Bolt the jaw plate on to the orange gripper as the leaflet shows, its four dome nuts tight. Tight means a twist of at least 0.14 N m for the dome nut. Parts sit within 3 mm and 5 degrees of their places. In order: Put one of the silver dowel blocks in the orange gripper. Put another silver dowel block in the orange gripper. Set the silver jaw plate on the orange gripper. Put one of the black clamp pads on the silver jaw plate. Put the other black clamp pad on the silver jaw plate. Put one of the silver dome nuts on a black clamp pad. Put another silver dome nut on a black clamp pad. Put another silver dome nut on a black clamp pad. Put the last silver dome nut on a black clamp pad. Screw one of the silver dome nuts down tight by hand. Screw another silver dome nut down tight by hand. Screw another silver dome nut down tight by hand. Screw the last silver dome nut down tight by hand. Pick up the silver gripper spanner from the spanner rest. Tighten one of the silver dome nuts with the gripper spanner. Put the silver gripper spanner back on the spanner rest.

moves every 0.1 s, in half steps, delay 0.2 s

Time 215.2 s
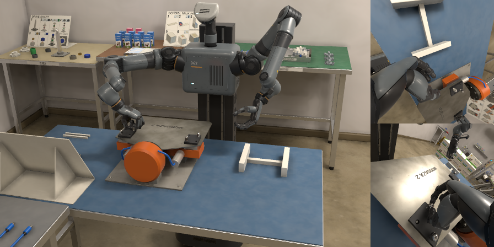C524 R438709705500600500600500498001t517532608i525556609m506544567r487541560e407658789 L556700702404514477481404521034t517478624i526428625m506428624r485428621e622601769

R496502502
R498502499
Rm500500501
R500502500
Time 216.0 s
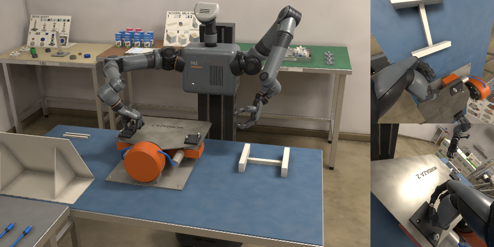C524 R438710705500600500600500498001t517533607i525556608m506544568r487541560e407659789 L556700703404514477481404521034t517478624i526428625m506428624r485428621e622601769

Ri500496499m500501498r500501499
R499502502500498500500t502505498i500496498r500501498
Rt502506498i500496498m500501498
Ri500495498m500500498r500501498
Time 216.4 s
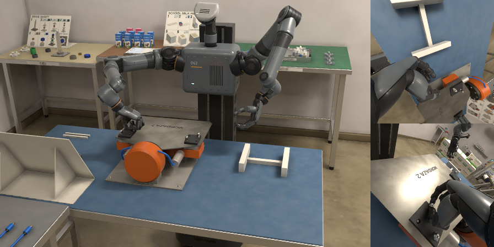C524 R438711705500600500600500498001t517533607i525555608m506544566r487542559e407659789 L556700702404514477481404521034t517478624i526428625m506428624r485428621e622601769

R501502503m500500498
R501504503
R501506503
hold
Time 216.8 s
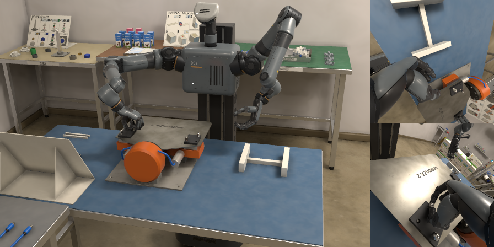C524 R438711705500600500600500499000t517533607i525555608m506545564r486543557e407659789 L556700702404514477481404521034t517478624i526428625m506428624r485428621e622601769

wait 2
R499504502500530500500
R497504501499560502500
R495502504499574502500
R497502505500574500500
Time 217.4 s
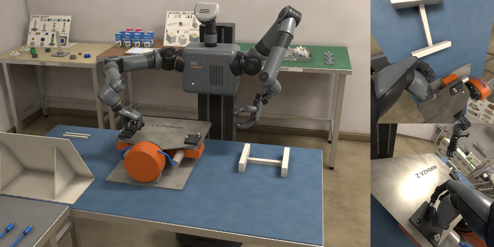C524 R438711704500600500600500491000t517534607i525554608m506545564r486543557e407659790 L556701702404514477481404521034t517478624i526428625m506428624r485428621e622601769

R497502505500574500500e492464559
R497504505499576502500
R499502506499576502500
R499502506497574501500
